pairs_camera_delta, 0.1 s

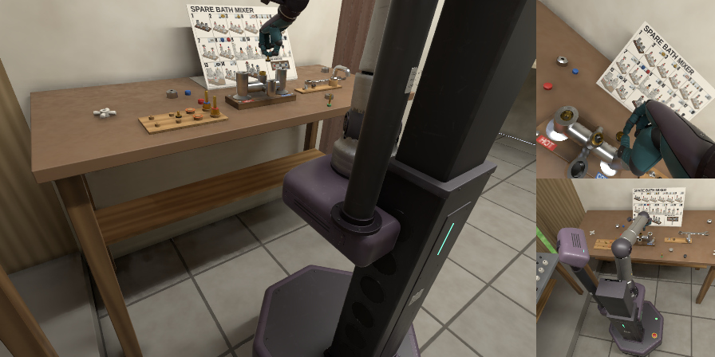R 2 -393 954, -6 84 53, -60 -46 66, 0, tips 17 37 106, 19 53 108, 6 44 65, -10 42 57, -22 41 52. Base. Camera 1151, 5 -84 -53

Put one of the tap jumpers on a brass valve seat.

position x=+44 y=+2 z=+19 rotation rx=-0.2 ry=+2.1 rz=+0.7 thumb thumb_x=+0 thumb_y=+4 thumb_z=-2 index index_x=+1 index_y=-4 index_z=-2 middle middle_x=+0 middle_y=+0 middle_z=+1 ring ring_x=+0 ring_y=+0 ring_z=+0 little little_x=+1 little_y=-1 little_z=+1 | base forward=+0 left=+0 turn_left=+0.0
